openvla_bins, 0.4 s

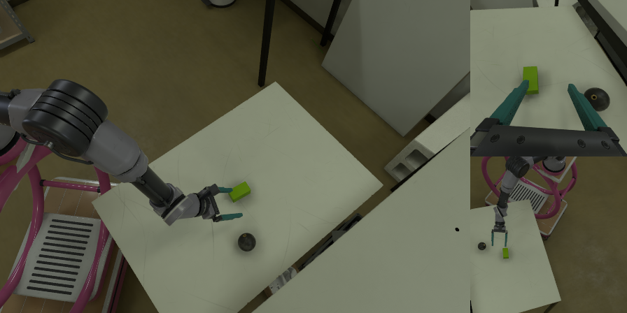R -5 152 1061, 67 7 74, 36 84 -40, 80. Camera 1828, 0 -43 -90

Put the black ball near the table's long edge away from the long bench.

138 179 103 128 152 173 255
